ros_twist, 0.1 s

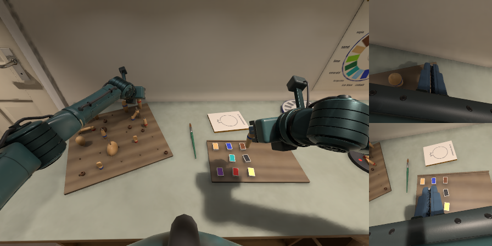R 430 -189 202, 70 12 -71, 17 -99 0, 4. L 783 221 86, 77 0 -64, -1 -100 0, 4. Base. Head 0 41. Camera 113 0 503, 75 0 -66, 0 -100 0

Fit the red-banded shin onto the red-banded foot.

right_twist: {linear: {x: 0.000, y: 0.000, z: 0.000}, angular: {x: 0.00, y: 0.00, z: 0.00}}
right_gripper: {position: 0.000}
left_twist: {linear: {x: 0.000, y: -0.002, z: 0.080}, angular: {x: 0.00, y: 0.00, z: 0.00}}
left_gripper: {position: 0.000}
cmd_vel: {linear: {x: 0.000, y: 0.000}, angular: {z: 0.00}}
head: {pan: 0.00, tilt: 0.00}
